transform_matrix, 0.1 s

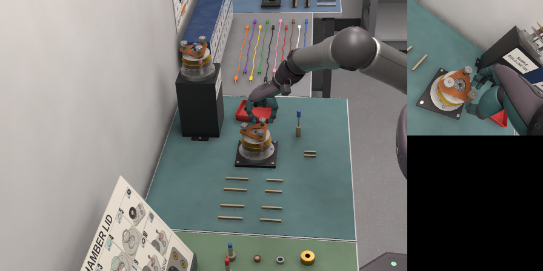R 555 -85 125, 0 0 -100, 100 -2 0, 36, tips 15 21 124, 23 72 125, 6 72 125, -10 40 66, -21 39 59. Base. Camera 308 1378 1180, 23 -77 -60, -97 -23 -8
matrix: 0.023 1.000 0.001 0.555 1.000 -0.023 -0.001 -0.085 -0.001 0.001 -1.000 0.125; gripper: 0.036; thumb: 0.015 0.021 0.124; index: 0.023 0.072 0.125; middle: 0.006 0.072 0.125; ring: -0.010 0.040 0.066; little: -0.021 0.039 0.059
base: 0.000 0.000 0.000

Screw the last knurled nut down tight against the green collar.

matrix: -0.167 0.986 0.000 0.555 0.986 0.167 -0.002 -0.086 -0.002 0.000 -1.000 0.125; thumb: 0.015 0.020 0.124; index: 0.024 0.073 0.125; middle: 0.006 0.073 0.125
